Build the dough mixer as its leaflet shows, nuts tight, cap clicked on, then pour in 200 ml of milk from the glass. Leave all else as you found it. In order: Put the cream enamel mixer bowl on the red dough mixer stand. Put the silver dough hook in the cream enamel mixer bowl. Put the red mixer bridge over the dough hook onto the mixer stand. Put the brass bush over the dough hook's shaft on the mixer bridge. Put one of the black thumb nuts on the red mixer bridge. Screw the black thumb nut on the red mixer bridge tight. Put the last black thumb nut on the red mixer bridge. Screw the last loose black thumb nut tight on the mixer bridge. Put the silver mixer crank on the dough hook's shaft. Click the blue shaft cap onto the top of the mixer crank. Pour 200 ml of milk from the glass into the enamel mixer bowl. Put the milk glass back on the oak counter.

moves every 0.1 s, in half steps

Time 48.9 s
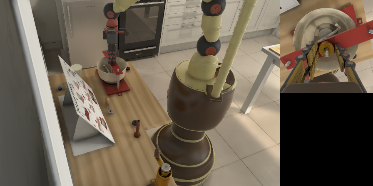C541 R476689538500600501493499600044e561559536

hold
hold
R502494501
R502476501
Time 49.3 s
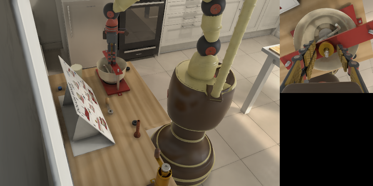C541 R476688538500600500493500600050e561559536

R502452501
R503436504
R506436505
R514454518
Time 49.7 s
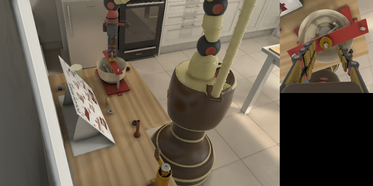C541 R476676539500600501493499600050e567556536

R523472531
R538498550500496500500
R549514564500494500500
R560526574500492500500
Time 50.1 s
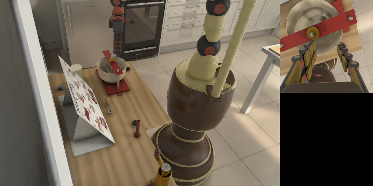C541 R484677550500600500490500599050e572554538

R564530580500492500500
R564532582501490498500
R558534577501490498500
R545546558503492499500
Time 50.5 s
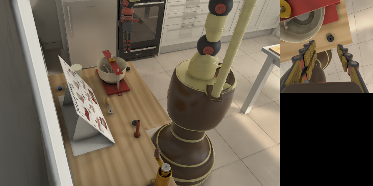C541 R496685566500600500483500599050e577553543

R533562538502492501500
R517580519502492501500
R508592506501492498500
R503590499501494498500
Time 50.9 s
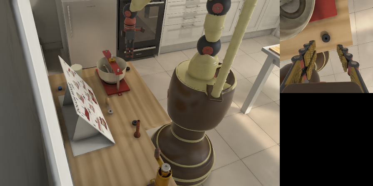C541 R499702570501600500478500597050e570558547

R501578498502494501500
R503556499
R503536499
R503518499
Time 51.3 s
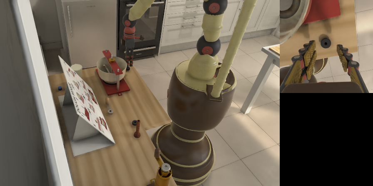C541 R499714570500600500476500597050e562563550

hold
hold
hold
hold
R500512500
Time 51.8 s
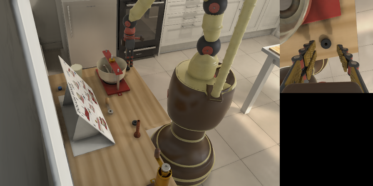C541 R499714570500600501476499597050e561563550

R499526497497500501500
R501536498
R500534500499500502460
R503528499500500500460
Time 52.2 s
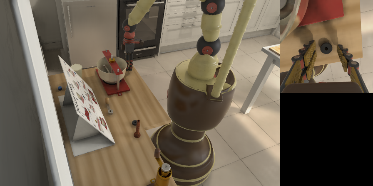C541 R498722570500600499476500597050e557567552

R503518499500500500460
R502508501
hold
R503498499500500500460
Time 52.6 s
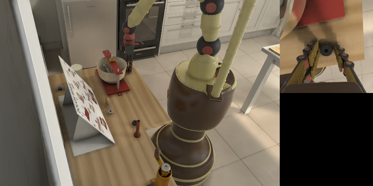C541 R498724570500600499476500597032e555568552

R503498499500500500463
hold
hold
hold
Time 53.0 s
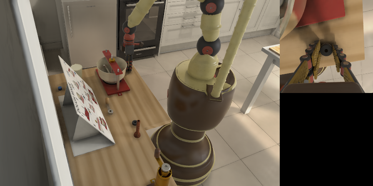C541 R498724570500600499476501597027e555568552

hold
R503498499
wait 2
R503476499
R501450498500492500500
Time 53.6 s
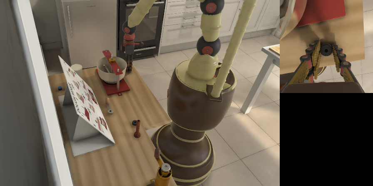C541 R499723570500600499476501597027e556568552

R498426499502468501500
R496418500500442500500
R492420498500426500500
R487426498498420499500
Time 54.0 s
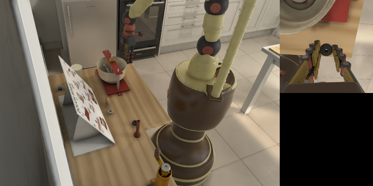C541 R498707569499600500443500582027e565560548

R486432497498420499500
R483436498500420500500
R480440499500420500500
R475442497500420500500
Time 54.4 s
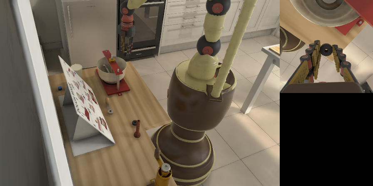C541 R494694569500600500407500537027e570557546

R470448494500420500500
R463452493500420500500
R457460492500420500500
R450464493500420500500
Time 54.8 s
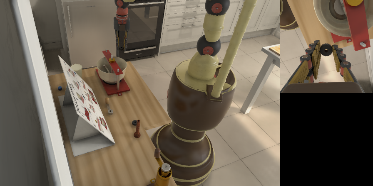C541 R486684567500600500402500480027e569556545

R442472492500420500500
R436476489500420500500
R432484489499426502500
R435490491499436502500
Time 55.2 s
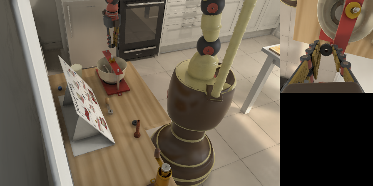C541 R473680565501600500429501430027e561559545

R451502492499458502500
R470510494501478503500
R490510497
hold
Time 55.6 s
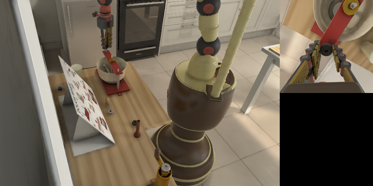C541 R465682563500600501445501417027e555562545

R504496502
hold
hold
hold
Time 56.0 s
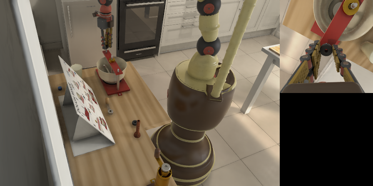C541 R465682563500600501445500417027e555562545

R502498501
R503502499
R503506499
R500508500
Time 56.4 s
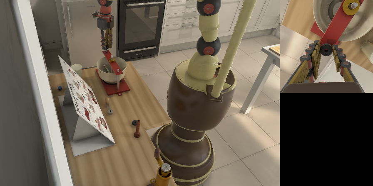C541 R465683563500600501445500417027e555562545

R500508500
R502506501
R504508502
R504512502
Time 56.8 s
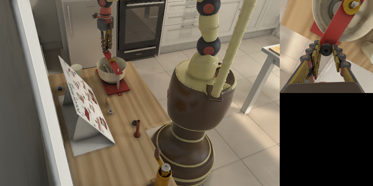C541 R465684563499600501445500417027e554563545

R502516501
R501498503
R502496501
hold
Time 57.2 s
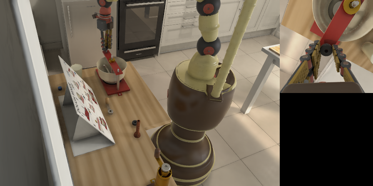C541 R464684563500600501445500417027e554563546

hold
hold
hold
hold
R504492500
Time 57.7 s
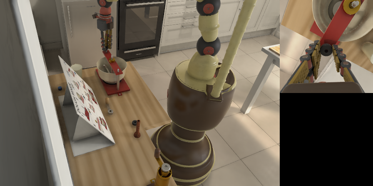C541 R465684563500600501444500417027e554563545

R504488500
hold
R502494501
hold
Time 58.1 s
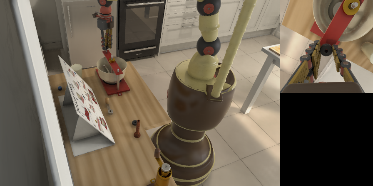C541 R465683563500600501444500417027e555562545

hold
hold
R504498500
R507500499
R505504498
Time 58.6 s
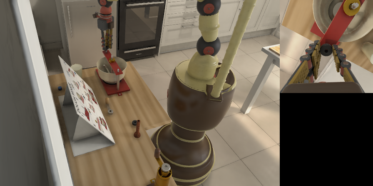C541 R465683563499600501444500417027e555562545

R504506500
R502506501
R504508502
R504510500
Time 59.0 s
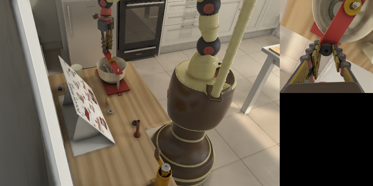C541 R465685563499600501445500417027e554563545

R504508500
R504506500
R504506500
R504504500499500497500
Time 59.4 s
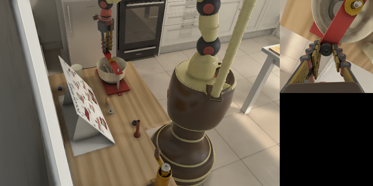C541 R465687563499600501444500417027e554563545

hold
hold
R504504500500548500500
R504504500500596500500
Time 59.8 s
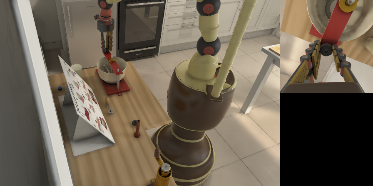C541 R465687563499600501428500431027e554563546

R504504500500618500500
R504504500498620499500
R506504501500620500500
R506504501500622500500
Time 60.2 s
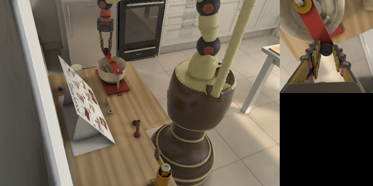C541 R465687563500600501400500510027e553563545

R507504499500622500500
R507504499499620502500
R507504499499620502500
R509504500500622500500
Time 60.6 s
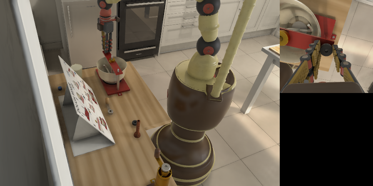C541 R464687563499600501443499582027e554563546

R509504500500622500500
R509504500500620500500
R510504498500620500500
R508504497500620500500
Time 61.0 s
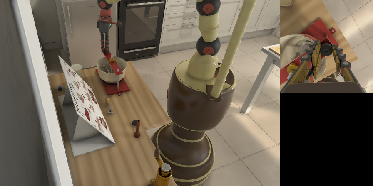C541 R464687563499600501526499597027e554563546

R508504497498620499500
R508504497498622499500
R508504497498622499500
R509504495498620499500
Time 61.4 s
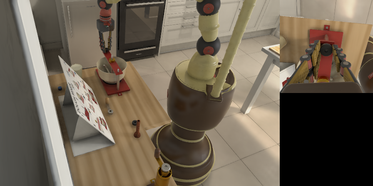C541 R465687564500600501590500543027e554563546

R507504495500620500500
R507504495500620500500
R506504496499622502500
R506504496499622502500
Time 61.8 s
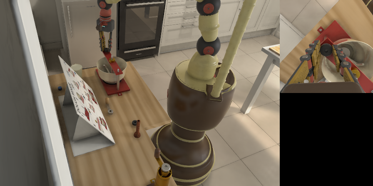C541 R465687564500600501591500459027e553564546

R506504496499620502500
R504504495499620502515
R504504495500620500508
R504504495500614500500
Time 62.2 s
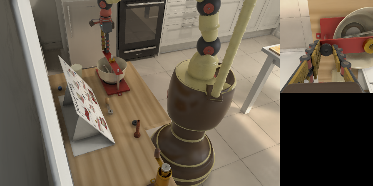C541 R465687563500600500529500404030e553564546

R504504497500574500500
hold
hold
hold
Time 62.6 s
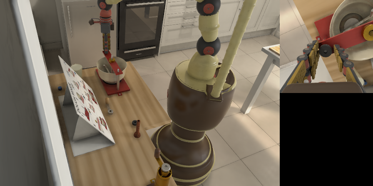C541 R465688563500600500507500400035e553564546

hold
hold
R502496501500452500500
R502496501500402500500
R502496501500380500500
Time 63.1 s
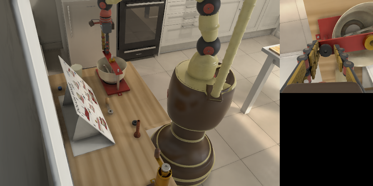C541 R465688563500600500540500408035e553564546

R504498502500378500500
R504498502500378500500
R502496501498378499500
R502496501498378499500
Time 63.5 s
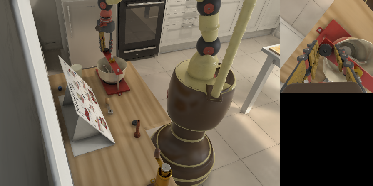C541 R465688563500600501596500472035e553564546

R502498501500378500500
R502498501500378500500
R502496501500378500500
R502496501498378499500
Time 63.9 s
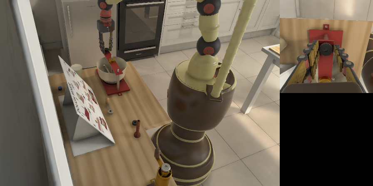C541 R465688563500600501582500557035e553564546

R502496501498378499500
R502498501500378500500
R502498501500378500500
R502496501500378500500
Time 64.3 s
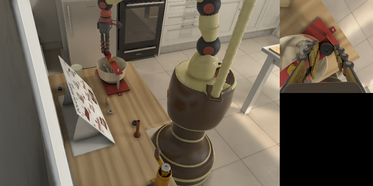C541 R465688563500600500508500600035e553564546

R502496501500378500500
R502496501500378500500
R502498501500378500500
R502498501500378500500
